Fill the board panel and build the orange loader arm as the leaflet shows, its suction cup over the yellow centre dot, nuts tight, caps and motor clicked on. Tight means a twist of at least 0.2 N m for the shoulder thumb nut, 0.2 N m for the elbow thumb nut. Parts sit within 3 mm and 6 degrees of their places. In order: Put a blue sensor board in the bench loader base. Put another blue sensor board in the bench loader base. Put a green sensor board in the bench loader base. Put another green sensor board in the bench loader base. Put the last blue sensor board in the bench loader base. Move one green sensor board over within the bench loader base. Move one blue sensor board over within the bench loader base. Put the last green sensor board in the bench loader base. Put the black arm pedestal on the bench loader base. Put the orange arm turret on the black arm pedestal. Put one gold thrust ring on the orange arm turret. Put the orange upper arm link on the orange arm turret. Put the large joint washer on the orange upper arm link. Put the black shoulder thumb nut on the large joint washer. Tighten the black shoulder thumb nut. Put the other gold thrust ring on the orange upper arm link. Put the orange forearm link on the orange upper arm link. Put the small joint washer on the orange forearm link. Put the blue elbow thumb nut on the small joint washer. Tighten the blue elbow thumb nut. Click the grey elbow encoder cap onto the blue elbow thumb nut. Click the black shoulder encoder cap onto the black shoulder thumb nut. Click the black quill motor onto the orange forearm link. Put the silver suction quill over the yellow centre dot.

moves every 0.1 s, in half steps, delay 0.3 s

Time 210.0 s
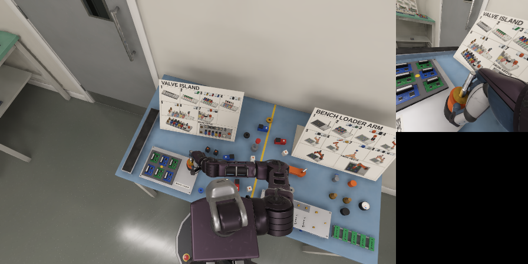C566 R486796341460591491476500597027t515512591i514565592m505537557r492534551l482534546e576752315

R504484501t501503499i500498500r499500502l500500501
R511468503l500500501
R520452504l500500501
R525442507i500499500e527470519
R523444506r500499501e525468520
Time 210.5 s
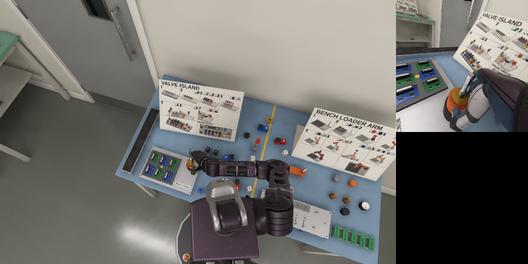C566 R487793341460591491476500597032t513509591i513570591m505537562r491534554l482533549e578751316

R518452503
R513466502
R507476502
R502488499
hold
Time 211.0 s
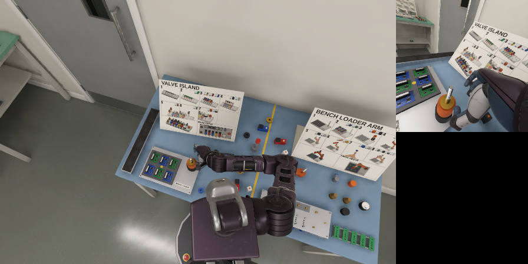C566 R493781343460591491477499597031t513509591i513569591m505537562r491533556l482533550e584744320

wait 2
Rt500500501i500501502m500500501
Rt501497506i501505508m500500510
Rt502491511i502513512m499511529
Rt501484511i504516510m499537540
Rt500484507i506513505m500549532
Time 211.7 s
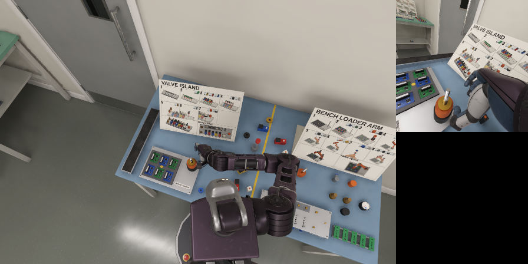C566 R493779343460591491476500597033t513509593i513571594m505536565r491533556l482533550e584744320

Rt500489502i505506501m501541514
Rt499495500m501523502
Rm501509499
hold
R510502499499502498500t499511501i501485501m500489499
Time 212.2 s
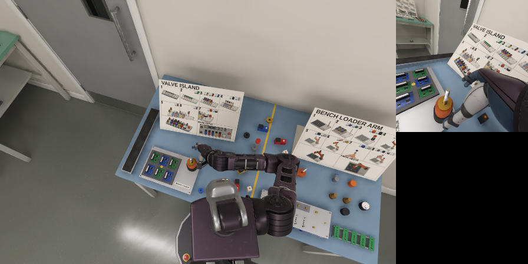C566 R493779343460591491476500597081t514490603i519589604m505586606r491533556l482533550e584744320

R533504498501502496500m500488500
R560506498502504493500t499514501i500487500m500488500
R584508495501506491500t500505500i500496500e568474475
R599510495502506487500t500505500m500495500
R605510495502506487500i500498500m500499500
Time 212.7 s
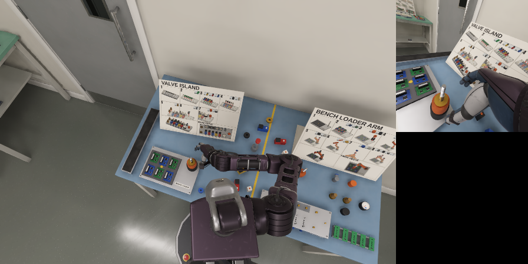C566 R498780343462592491477500597065t513499605i520575605m505579605r491533556l482533550e587743319

R605510495502506487500t500508500i500496500m500497500r500501498l500500498
R606510497502506487500t500502500i500499500r500501500l501500500
R606512497502508487500i500501500e569448452
R608512497500508487500t500498500r500500501l500500501
R606512497500506487500t500498500
